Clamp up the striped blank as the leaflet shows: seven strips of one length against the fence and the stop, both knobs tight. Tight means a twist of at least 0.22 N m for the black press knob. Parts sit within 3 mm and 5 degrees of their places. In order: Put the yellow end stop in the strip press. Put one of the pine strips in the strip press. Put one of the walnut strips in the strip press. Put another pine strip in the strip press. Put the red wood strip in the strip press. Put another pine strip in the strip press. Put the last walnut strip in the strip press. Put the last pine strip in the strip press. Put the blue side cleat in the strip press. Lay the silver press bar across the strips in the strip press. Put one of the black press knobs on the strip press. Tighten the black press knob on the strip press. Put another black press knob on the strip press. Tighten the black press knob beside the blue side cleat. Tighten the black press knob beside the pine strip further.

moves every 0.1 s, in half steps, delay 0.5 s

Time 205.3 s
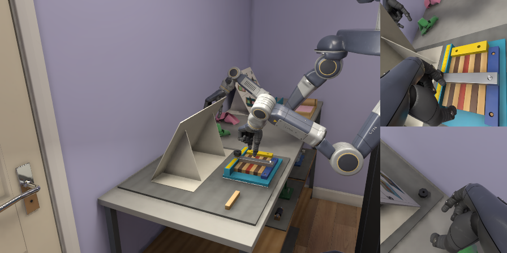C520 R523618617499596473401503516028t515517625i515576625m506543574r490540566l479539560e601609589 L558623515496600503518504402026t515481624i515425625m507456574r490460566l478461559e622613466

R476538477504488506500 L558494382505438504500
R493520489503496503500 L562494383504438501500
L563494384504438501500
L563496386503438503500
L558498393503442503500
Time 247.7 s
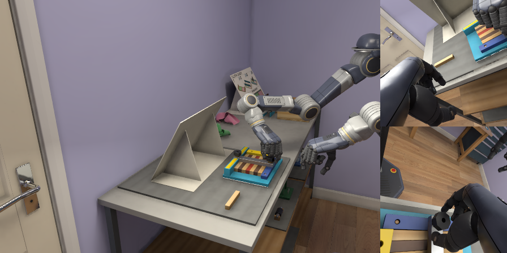C520 R576635523500600499561499421024t515520624i515574625m506543574r490540566l479539559e625597571 L595618466484599505594517472026t515481624i515425625m507456574r490460566l478461559e679626469

R504498501500512500500t500505500i500495500
R502498501500552500500
R502498501499592502500t500499500i500495500
R504500501499610502500t502509498i501492498m500500499r500500499
R504500501500614500500t503519495i503483495m500500497r500500497l500500498
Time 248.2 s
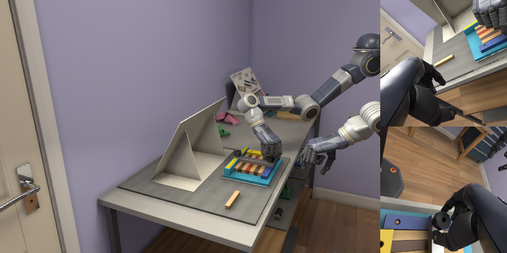C520 R576635523500600500560500420019t515523624i515571625m506543574r490540566l479539559e625597571 L595618466484599505595517472026t515481624i515425625m507456574r490460566l478461559e679626469

R502498501500614500500t504527491i504476491
R502498501500614500500m500500497r500500497l501500497
R503500499500614500500t504526491i503475491m500500497r500500497
R503498499500614500500m500500497l501501498
R503498499502614501500m500500497r500500497l500500498
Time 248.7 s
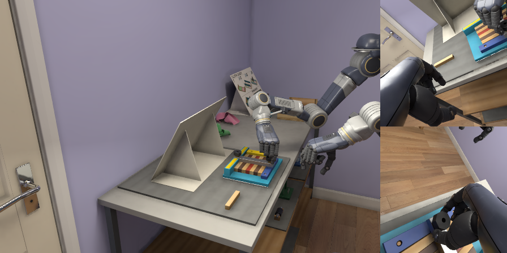C520 R576635523499600500504500400016t514525625i515568626m506543574r490540566l479539559e638610574 L595618466484599505595517472026t515481624i515425625m507456574r490460566l478461559e679626469

R500500500502614501500
R500500500502614501500m500500497r500500497l500500498
R500500500502616501500
R500500500502616501500m500500497r499501498l500501498
R500498500503606499500
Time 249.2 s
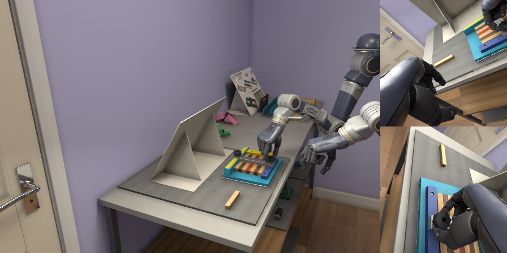C520 R576635523500600500413500451013t514527624i515568625m506543569r490540561l479540556e657621570 L595618466484599505595517472026t515481624i515425625m507456574r490460566l478461559e679626469

R502498501503566499500
R502498501503524499500t504526491m500501499r500501499l500501499
hold
hold
R501498503500454500500t503520494i503482494r500501500
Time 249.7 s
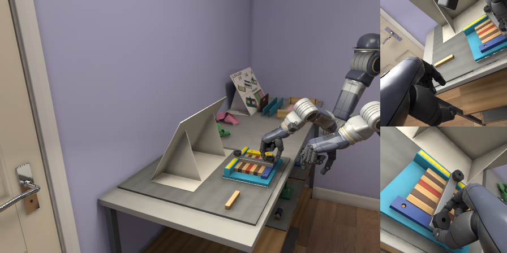C520 R576635523499600499417500555014t514527624i515567625m506543565r490540558l479540553e651617557 L595618466484599505594517472026t515481624i515425625m507456574r490460566l478461559e679626469

R502498501500410500500t501507499i501494499r499500500
R502498501500396500500t499499500i500501500r500499500
R502500501500396500500t499498500i500502500r500499500
R502500501500396500500t499497500i500503500
R502500501500396500500t499496500i500504500
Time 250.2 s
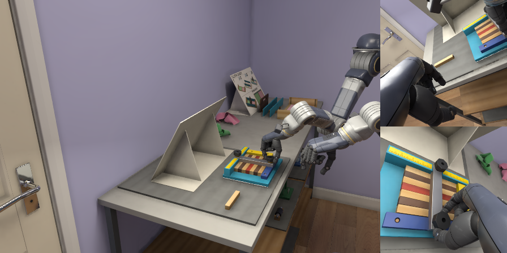C520 R576635523500600500437500577014t514527624i515567625m506544563r490541557l478542551e647613552 L595618466484599505594517472026t515481624i515425625m507456574r490460566l478461559e679626469

R504500501497396501500t499495500i500504500m500499505r500500502l501498503
R503500503498394499500t500497500i500502500m500500506r500499506
R501500503498394499500m500500506r500499505l500498506
R502498501498396499500t501500500m500500506l500499504
R502498501498396499500m500500505r500500502l500500503
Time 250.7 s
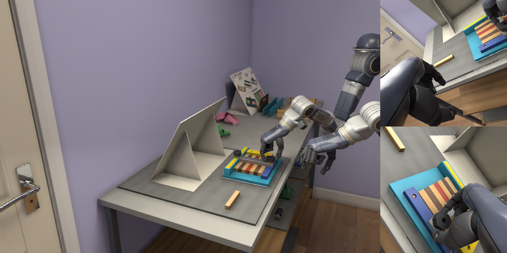C520 R576635523500600501400500495019t515524625i515570625m506544563r490541557l478542551e657621566 L595618466484599505595517472026t515481624i515425625m507456574r490460566l478461559e679626469

R502498501499394497500m500500502r500500502l500500502
R504498501501394498500m500500502r500500502
R504498501500396500500r500500502l500500502
R503498499499396497500r500500502
R503498499499402497500
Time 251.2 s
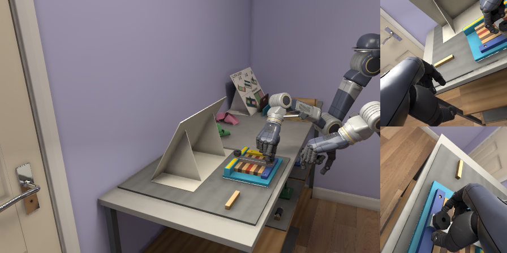C520 R576635523499600500451500413024t515520625i515574625m506544570r490540562l478539557e650618573 L595618466484599505594517472026t515481624i515425625m507456574r490460566l478461559e679626469

R504496501500440500500r500501501
R504498501500480500500
hold
hold
hold
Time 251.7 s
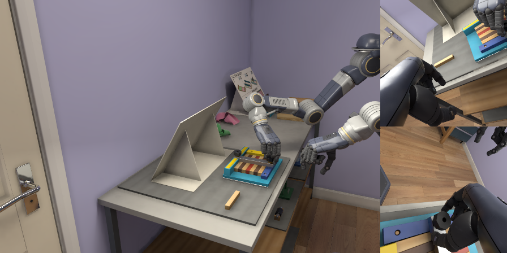C520 R576635523500600500547500412024t515520625i515574625m506543574r490540565l478539560e628601572 L595618466484599505595517472026t515481624i515425625m507456574r490460566l478461559e679626469

hold
R502498501499502502500t500506500i500495500
R502498501499504502500
R502498501500504500500i500495500
R503500503500512500500i500495500
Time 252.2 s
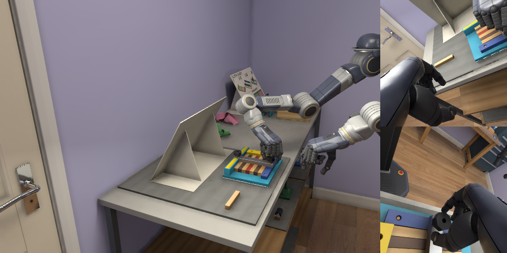C520 R576635523501600499569499428024t515520625i515574625m506543574r490540566l478539560e623594569 L595618466484599505594517472026t515481624i515425625m507456574r490460566l478461559e679626469

R504500501500548500500t500501500i500499500
R504500501500584500500t501510498i501491498m500500499r500500499l501500499
R503498503500600500500t502520494i503482494m500500497r500500497l501500497
R501498503500604500500t503527491i504476491
R502498501500606500500t504525492m500500497r500500497l501500497
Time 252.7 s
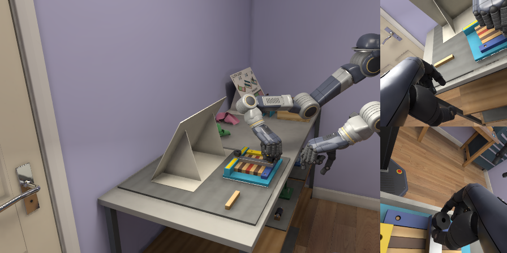C520 R576635523500600499567500426017t515524625i515570625m506543574r490540566l478539560e624595569 L595618466484599505595517472026t515481624i515425625m507456574r490460566l478461559e679626469

R502496501500606500500i503475492m500500497r500500497l501500497
R502496501500604500500m500500497
R502498501500604500500m500500497r500500497l500500498
R502498501499604502500m500500497r500500497l500500498
R502498501502604501500
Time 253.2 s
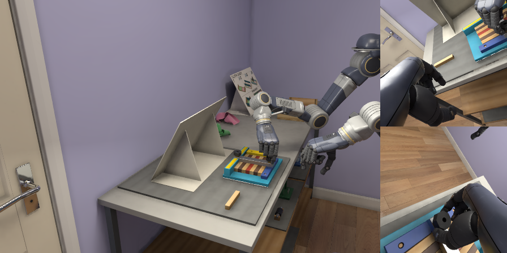C520 R576635523500600500499500400013t514527624i516568625m506543572r490540564l479539558e639611574 L595618466484599505595517472026t515481624i515425625m507456574r490460566l478461559e679626469

R502498501502604501500m500500497r500501498l500501498
R502498501502604501500
R502498501500604500500
R502498501500606500500m500501498r499501499l500501499
R501498503502606501500
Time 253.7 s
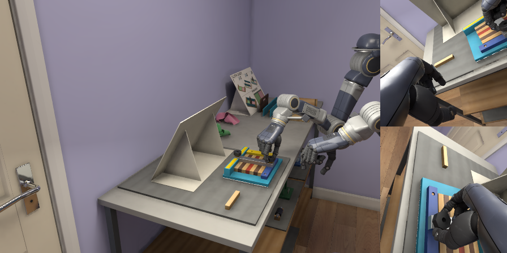C520 R576635523500600500415500447013t515527624i515568625m507543567r490540559l479539554e657621570 L595618466484599505595517472026t515481624i515425625m507456574r490460566l478461559e679626469

R502498501502598501500
R502498501500560500500t502526491r500501499l500501499
R501498503500520500500
R503498503
hold
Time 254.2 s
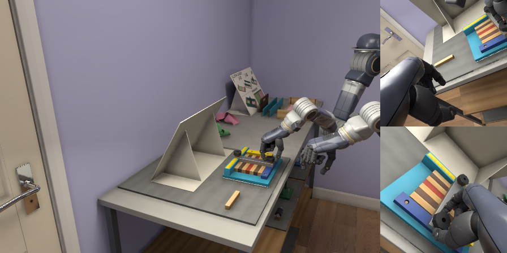C520 R576635523500600500410500543014t515527624i515567625m507544564r490541557l479540552e653618560 L595618466484599505594517472026t515481624i515425625m507456574r490460566l478461559e679626469

R501498503500492500500t502519494i503481494
R501500503498450499500t500507499i501493499
R501500503498406499500t500499500i500501500
R503500503500386500500t500498500i500502500
R501500503500384500500t499497500i500503500
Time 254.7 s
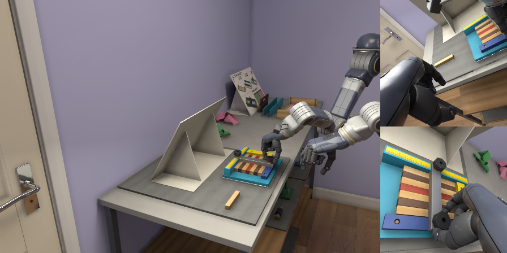C520 R576635523500600501439499579014t515527624i515567625m507544563r490542556l478542551e646613551 L595618466484599505595517472026t515481624i515425625m507456574r490460566l478461559e679626469

R502500501500386500500t499496500i500504500
R503498499497388501500t499495500i500505500m500499505r500500503l500498504
R503498499497388501500t500497500i501504500m500498507r500499504l500499503
R502498501497388501500t500499500i501501500m500498507r500500505l501498506
R502498501498386499500m500500506r500500504l500499503
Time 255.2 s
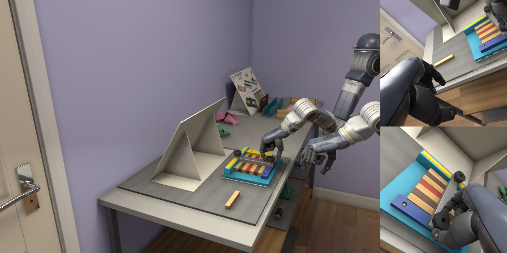C520 R576635524501600501405500532017t516525625i514569626m507544563r490542556l478542551e654619561 L595618466484599505594517472026t515481624i515425625m507456574r490460566l478461559e679626469

R501498503498386499500m500501505r500500504l500500503
R500496500496422501500i500499500r500500502l500500502
R502496501496470499500r500500502
R504498501
Rr500499501l500500501
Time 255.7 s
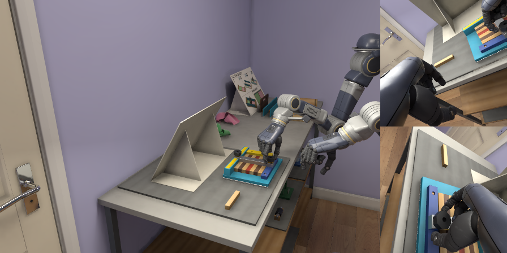C520 R576635523500600501427501432024t515520625i515575626m507542569r490542560l478540554e655620571 L595618466484599505594517472026t515481624i515425625m507456574r490460566l478461559e679626469

Rt500503500i500497500r500498502l501499502
R502500501500502500500t500506500i500495500
R502498501500504500500i500495500
R502498501500504500500t500505500i500494500
R502500501500506500500t500505500i500499500
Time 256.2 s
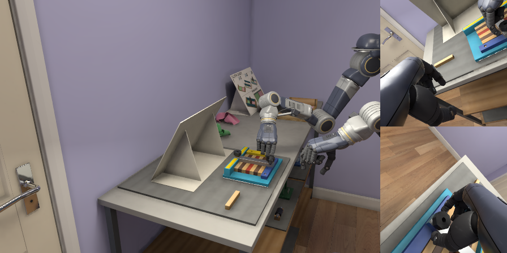C520 R576635524500600500475500403023t515520625i515574626m507543574r490542564l478540558e645615574 L595618466484599505594517472026t515481624i515425625m507456574r490460566l478461559e679626469

R502500501500522500500t500505499i500494499l500501499
R502498501499542502500t501517495i502482495m500500498r500501498l500501498
R503498499499552502500t503528490i504470489m500500497r500500497l500500497
R503498499500554500500t505533487i506467486m500500497r500500497l501500497
R502498501500554500500t505534486i506466485m500500497r500500497
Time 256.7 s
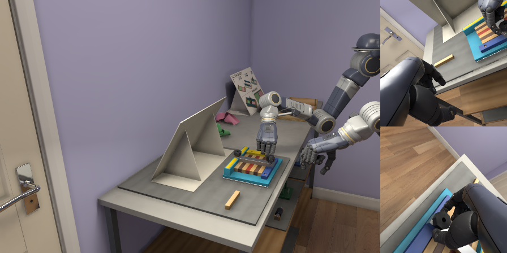C520 R576635524500600500473500404017t515525625i515570626m507543574r490540566l479539560e645615574 L595618466484599505595517472026t515481624i515425625m507456574r490460566l478461559e679626469

R502498501502554501500m500500497r500500497l501501497
R502498501502554501500i506467486m500500497r500500497
R502498501500554500500m500500497r500500497l500500498
R502498501500554500500t507533486m500500497r500501497l500500498
R502498501500554500500
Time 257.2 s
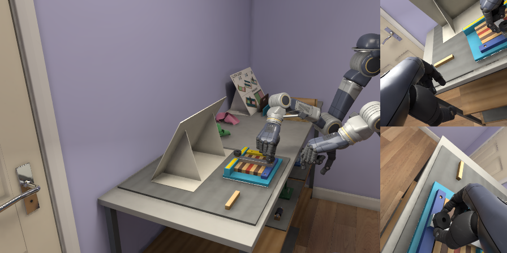C520 R576635523500600499439499421013t514527624i515567625m507543571r490540564l479539557e653619572 L595618466484599505595517472026t515481624i515425625m507456574r490460566l478461559e679626469

R502498501500554500500t508533486m500500497r500501498l500501498
R502498501500554500500
R500498500500554500500
R500498500500556500500m500501499r499501499l500501499
R502498501502556501500
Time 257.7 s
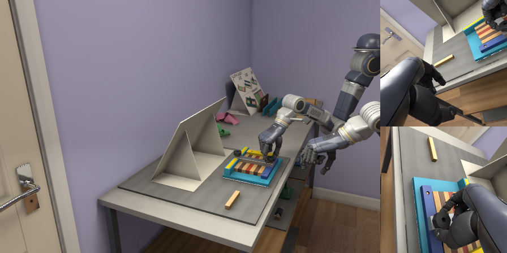C520 R576635523500600500408500461012t513528624i517568626m507544567r490540559l479540554e658622569 L595618466484599505595517472026t515481624i515425625m507456574r490460566l478461559e679626469

R500498500502554501500
R500498500500554500500m500501499r500501499
R502498501500554500500
R502498501500554500500
R502498501500552500500
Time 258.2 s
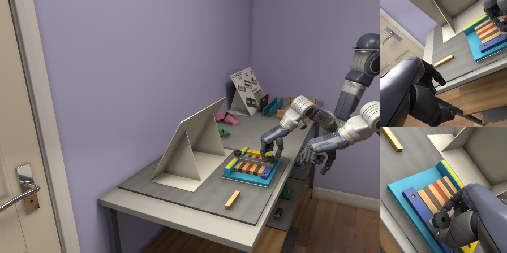C520 R576635523500600500401500513013t514528624i516567625m507544564r490541557l479541552e657621564 L595618466484599505594517472026t515481624i515425625m507456574r490460566l478461559e679626469

R502498501500536500500
hold
Rt508534486
hold
hold
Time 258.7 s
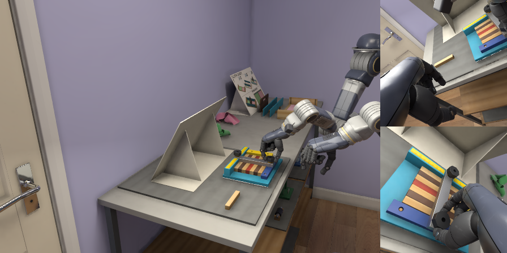C520 R576635523499600501420499561014t514528624i516567625m507545562r490542556l478542551e650616556 L595618466484599505595517472026t515481624i515425625m507456574r490460566l478461559e679626469

hold
R499498502498452499500t504522493i502479493
R499498502498402499500t500504499i500496499
R502500501500384500500t499499500i501501500
R502500501500382500500t498498500i501503500
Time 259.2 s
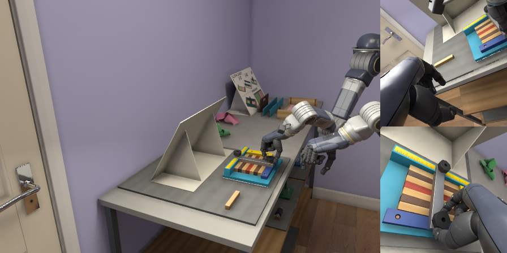C520 R576635523500600501431499572014t515527624i516567625m507545562r490542556l478542551e648614553 L595618466484599505594517472026t515481624i515425625m507456574r490460566l478461559e679626469

R503500499499386502500t499497500i501503500
R503500499499388502500t499493500i501505500m500499502r500499501l500499501
R504500501498388499500i500505500m500499505r500497503l501498503e476492534
R501498503498388499500t499497500i499501500m500499506r500498506l500498505
R501498503498388499500m500500506l500499503
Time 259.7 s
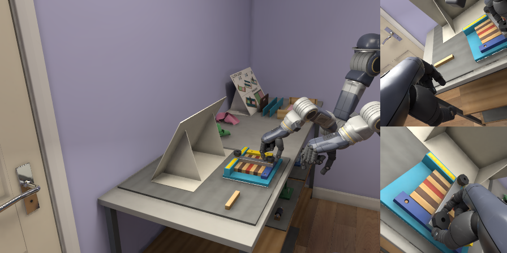C520 R576635524501600501402500522016t516526625i515569625m507545562r490542556l478542551e655620562 L595618466484599505594517472026t515481624i515425625m507456574r490460566l478461559e679626469

R502498501498388499500t500501500m499500506r500500503l500500502
R504498501498424499500m499499505r500500502l500500502
R503498503498470499500r500500502
Rt500501500m500500502r500500502
Rr500500502l501500502
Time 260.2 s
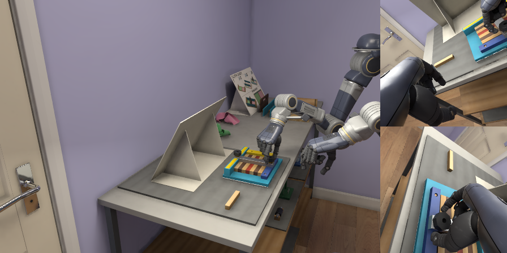C520 R576635523499600501435500424026t515519625i516575626m507544567r490540559l479540554e653620572 L595618466484599505594517472026t515481624i515425625m507456574r490460566l478461559e678626469

Rr500500502
hold
Rt500506500i500495500l500500501
R502500501500502500500
R504498501500504500500t500506500i500494500
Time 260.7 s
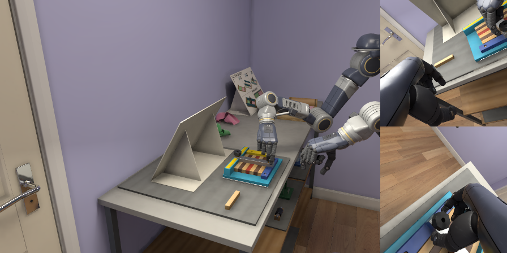C520 R576635523499600499485499401023t515520625i515573626m506543573r490540564l478539557e643613575 L595618466484599505594517472026t515481624i515425625m507456574r490460566l478461559e679626469

R504498501502506501500t500505500i500494500
R502500501502512501500t501509498i501490498
R502500501500530500500t502521493i503478492m500500497r500501498l500500498
R504500501500546500500t504532487i505468486r500500497
R504500501500552500500t504533487i505468486m500500497l501500497
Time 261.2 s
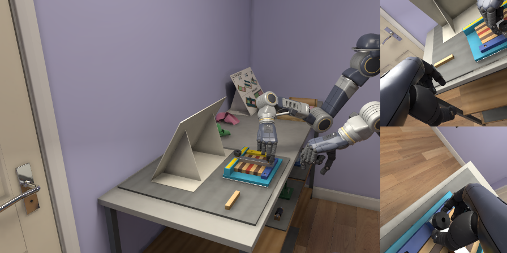C520 R576635523500600499485499401018t515524625i515570626m506544574r490540566l479539559e643613575 L595618466484599505595517472026t515481624i515425625m507456574r490460566l478461559e679626469

R502498501500554500500t505533487i505467486m500500497r500500497
R502498501500554500500m500500497r500500497l501501498
R502498501500552500500m500500497l500500498
R502498501500552500500m500500497r500500497l500500498
R502498501499552502500
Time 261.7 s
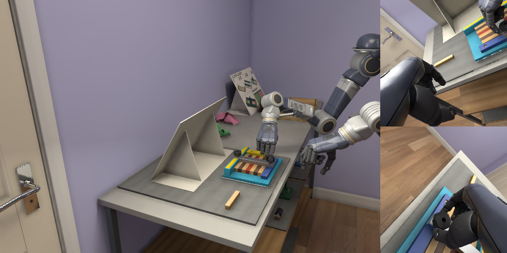C520 R576635523499600500463500407013t514527624i516567625m506544572r490540564l479539558e647617574 L595618466484599505595517472026t515481624i515425625m507456574r490460566l478461559e679626469

R502498501499552502500m500500497r500501497l500501498
R500498500500552500500
R502498501500552500500t506533486m500500497r500501498l500501498
R502498501500554500500
R502498501500554500500
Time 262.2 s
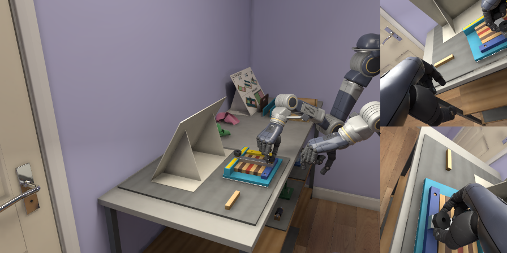C520 R576635523500600500422500437013t514528624i516567625m506544567r490540560l479540554e656621571 L595618466484599505595517472026t515481624i515425625m507456574r490460566l478461559e678626469

R500498500502552501500m500501499r500501499l500501499
R500498500502552501500
R500498500500552500500
R500498500500554500500i505468487r499502499
R502498501500554500500
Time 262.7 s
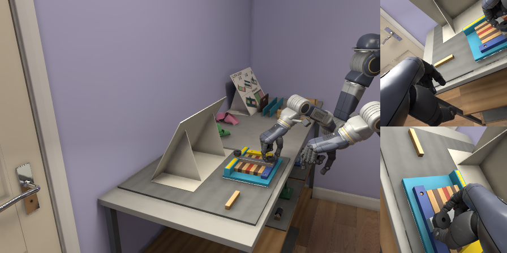C520 R576635523500600500401500483013t515528624i516567625m506544563r490541557l479541552e658622568 L595618466484599505595517472026t515481624i515425625m507456574r490460566l478461559e678626469

R501498503500552500500
R501498503500552500500
R501496503500552500500
R501496503500544500500
R501496503500524500500
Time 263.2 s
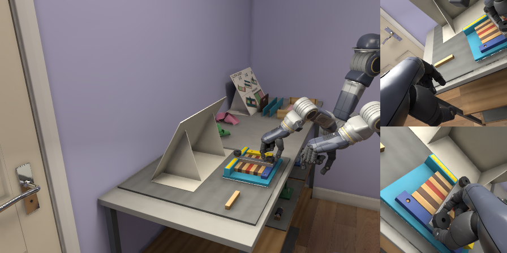C520 R576635523500600501406499533014t515527624i515567625m506545562r490542556l478542551e654619561 L595618466484599505594517472026t515481624i515425625m507456574r490460566l478461559e678626469

hold
hold
R501498503498450499500t502521494i503480494
R499498502498400499500t500504499i500496499
R501498503500384500500t500499500i500501500
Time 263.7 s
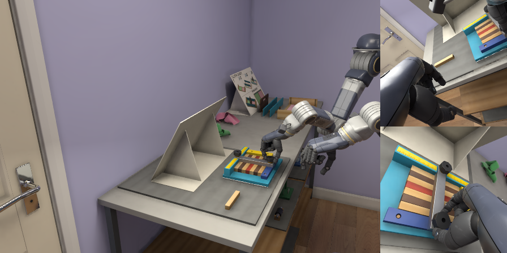C520 R576635523500600501432499573014t515527624i515567625m506545562r490543556l478542551e648614553 L595618466484599505595517472026t515481624i515425625m507456574r490460566l478461559e678626469

R502498501500382500500t499498500i500503500
R502498501499384502500t499497500i500503500
R504500501499386502500t499494500i500505500m500500502r500499501l500499501
R504500501497386501500i501505500m500499506r500499502
R502498501497386501500t499497500i500502500m500498507r500498506l501498505
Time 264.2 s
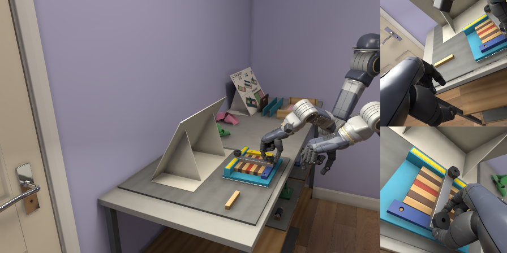C520 R576635523500600500411500546015t516526625i515567625m506545562r490543556l478542551e652618559 L595618466484599505594517472026t515481624i515425625m507456574r490460566l478461559e678626469

R502496501497386501500t499500500m500499507r500499504l501499504
R502496501498386499500i500499500m500500506r500499507l501499506
R502496501496422501500t500501500r500499505
R502496501496468501500r500498503l500499504
Rm500500501r500500502l500500502
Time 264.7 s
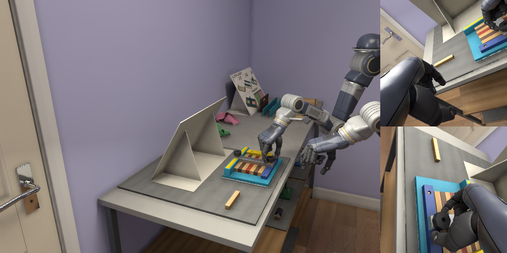C520 R576635523500600501418501443024t516520625i515573626m506544565r490542557l478541551e656621570 L595618466484599505594517472026t515481624i515425625m507456574r490460566l478461559e678626469

Rr500500501l500500501
Rt500503500i500497500m500500501
R502500501500502500500t500506500i500494500
R503500499500504500500
R503500499500504500500t500505500i500494500
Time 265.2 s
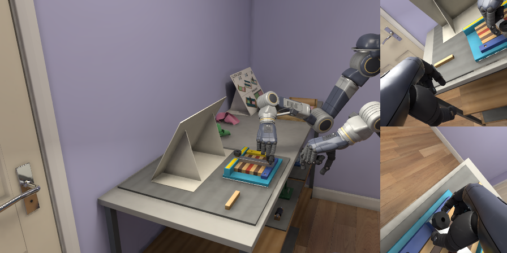C520 R576635524500600500481500402024t515520625i515574626m506543573r490540565l479539559e643614574 L595618466484599505595517472026t515481624i515425625m507456574r490460566l478461559e679626469

R502500501500506500500t500505500i500499500
R502498501500522500500t501510498i501490498m500500499l500500499
R502498501500540500500t502522493i503478493m500500497r500500497l500500497
R502498501500550500500t504532487i505467486l501500497
R502498501499552502500t504532487i505467486m500500497r500500497
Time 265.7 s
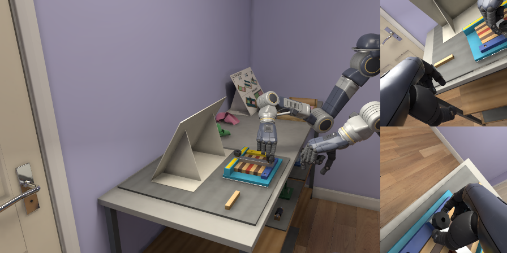C520 R576635523500600500480500402017t515525625i515570626m506543574r490540566l479539560e643614574 L595618466484599505595517472026t515481624i515425625m507456574r490460566l478461559e679626469

R502498501499552502500t505533486i505466485m500500497r500500497l501501498
R504498499500552500500m500500497l501500498
R502498501502554501500t508533487m500500497r500500497l500500498
R500498500502554501500m500500497r500501497l500500498
R502498501500552500500
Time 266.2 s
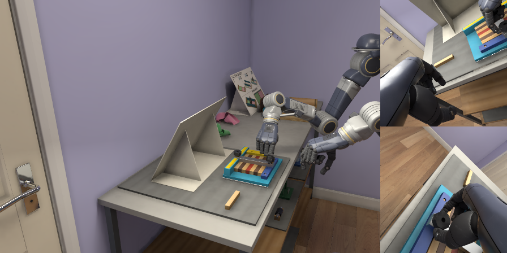C520 R576635524500600500455500411013t514528624i516568626m506543572r490540564l479539557e649617573 L595618466484599505595517472026t515481624i515425625m507456574r490460566l478461559e679626469

R502498501500552500500i505467486m500500497r500501497l500501498
R502498501500552500500
R502498501500552500500
R502498501500554500500t506534486m500501498r500501499l500501499
R502498501500554500500
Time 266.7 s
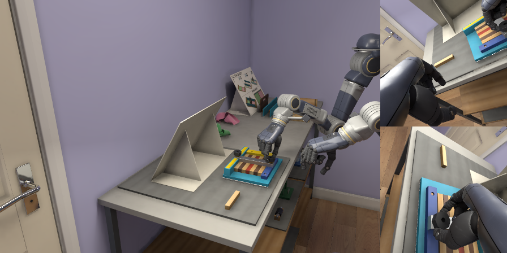C520 R576635523499600500417500444013t514527624i516567625m506543567r490540560l479540554e657621571 L595618466484599505595517472026t515481624i515425625m507456574r490460566l478461559e678626469

R502498501500552500500
R502498501502552501500m500501499r500501499l500501499
R502498501502552501500
R502498501500554500500
R502498501500554500500
